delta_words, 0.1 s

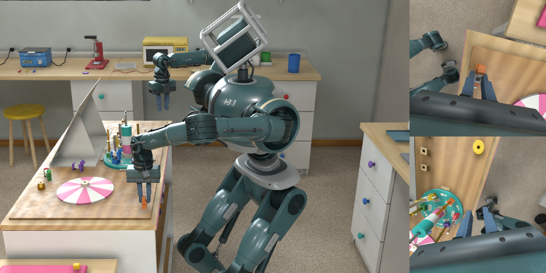R -180 689 2026, 0 100 0, 86 0 52, 24. L -204 836 1481, 0 100 1, -100 0 0, 15. Base. Camera 887, 0 38 93, 100 0 0

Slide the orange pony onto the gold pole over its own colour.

R right 0 L right 3 up 2 near 1 cw 10 close 9 B500500500
